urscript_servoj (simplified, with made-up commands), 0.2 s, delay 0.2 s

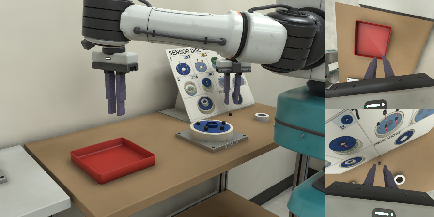R joints 85 40 -88 88 -94 89 -100, 515 -220 903, 0 0 -100, -54 -84 0, 27. L joints 102 54 -100 90 -83 90 -36, 500 321 973, 0 0 -100, 95 31 0, 22. Torso joints 367. Base. Camera -253 765 1236, 74 -61 -29, -63 -77 0
right: servoj([1.4835, 0.7056, -1.5352, 1.5335, -1.6352, 1.5493, -1.7435])
right: rq_move(201)
left: servoj([1.7797, 0.9403, -1.7412, 1.5757, -1.4493, 1.5708, -0.6331])
left: rq_move(212)
set_torso([0.367])
set_base([0.000, 0.000, 0.0000])

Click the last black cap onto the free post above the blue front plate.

left: servoj([1.7799, 0.9365, -1.7415, 1.5778, -1.4506, 1.5706, -0.6272])
